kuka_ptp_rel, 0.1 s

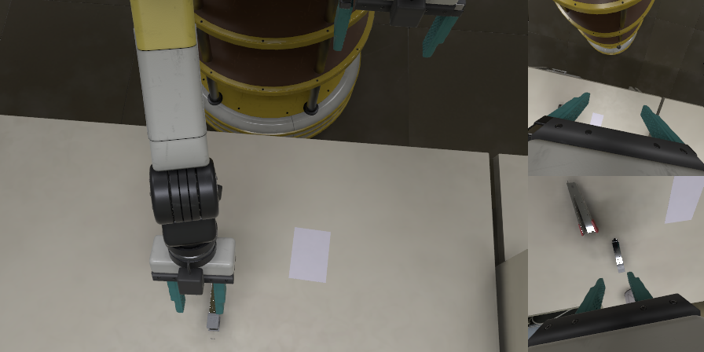R joints -12 64 -8 60 -8 32 12, 866 -48 98, 42 2 -91, -4 100 0, 49. L joints -6 12 -5 110 -10 59 6, 517 183 306, 0 0 -100, 0 100 0, 110. Camera 917 52 915, -31 -2 -95, -8 100 0

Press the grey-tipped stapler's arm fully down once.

R: PTP_REL {A1 0.10, A2 -2.25, A3 -0.07, A4 3.08, A5 -0.12, A6 -0.98, A7 -0.24}
R: GRIP(79.9)
